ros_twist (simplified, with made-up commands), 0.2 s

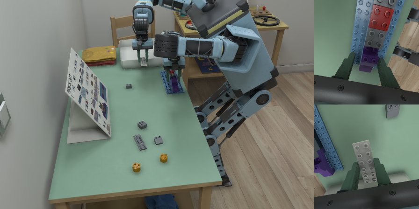R 461 -98 116, 0 0 -100, 100 1 0, 31. L 310 53 64, 1 0 -100, -100 -1 -1, 48. Base. Camera 559 1457 893, -9 -81 -57, -99 12 -1

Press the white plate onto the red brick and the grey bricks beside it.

right_twist: {linear: {x: -0.019, y: 0.010, z: 0.000}, angular: {x: 0.00, y: 0.00, z: 0.00}}
right_gripper: {position: 0.000}
left_twist: {linear: {x: 0.005, y: 0.012, z: 0.116}, angular: {x: -0.01, y: 0.01, z: 0.03}}
left_gripper: {position: 0.048}
cmd_vel: {linear: {x: 0.000, y: 0.000}, angular: {z: 0.00}}
